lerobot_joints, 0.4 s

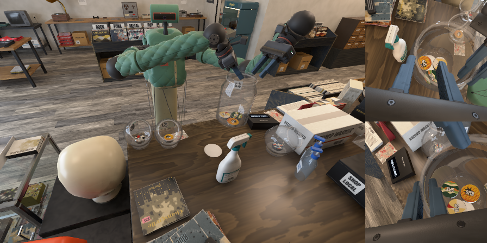R joints 101 17 -73 77 -80 70 -2, 902 157 411, 23 62 -75, 91 -42 -7, 10. L joints 89 22 -37 60 -90 104 -46, 985 174 456, 10 -65 -75, -99 -8 -6, 34. Torso joints 735. Camera 1498 -296 717, -74 23 -63, 29 96 1
{"right_j1.pos": 100.6, "right_j2.pos": 16.9, "right_j3.pos": -73.2, "right_j4.pos": 76.8, "right_j5.pos": -79.7, "right_j6.pos": 70.4, "right_j7.pos": -1.5, "right_grip.pos": 10, "left_j1.pos": 88.7, "left_j2.pos": 22.3, "left_j3.pos": -36.6, "left_j4.pos": 59.8, "left_j5.pos": -89.8, "left_j6.pos": 104.5, "left_j7.pos": -46.2, "left_grip.pos": 31, "t1.pos": 734.8}

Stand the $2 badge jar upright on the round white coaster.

{"right_j1.pos": 102.0, "right_j2.pos": 18.4, "right_j3.pos": -74.9, "right_j4.pos": 79.0, "right_j5.pos": -84.2, "right_j6.pos": 69.0, "right_j7.pos": 6.9, "right_grip.pos": 0, "left_j1.pos": 88.2, "left_j2.pos": 32.0, "left_j3.pos": -40.3, "left_j4.pos": 70.9, "left_j5.pos": -79.7, "left_j6.pos": 103.6, "left_j7.pos": -41.3, "left_grip.pos": 31, "t1.pos": 733.7}
